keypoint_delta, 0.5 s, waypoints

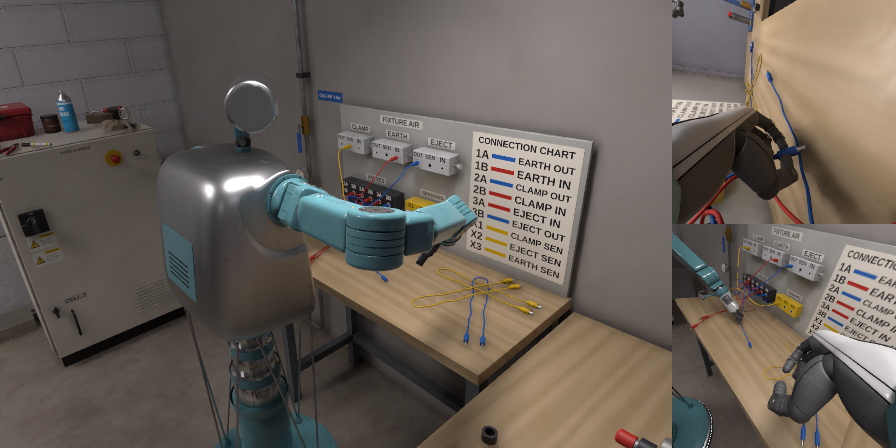R 175 560 1004, -39 90 18, 43 0 90, 8, tips 17 30 106, 18 63 108, 7 44 74. L 31 768 1486, 42 82 39, -63 -4 77, 1, tips 17 -35 106, 20 -56 108, 7 -44 66. Base. Camera 790, -2 41 91, 100 6 0

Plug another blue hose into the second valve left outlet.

R500500500499500497503500505t500500500i500500500m500500500 L494496496503500497497500503t502490495i501510495m500499496 B500500500
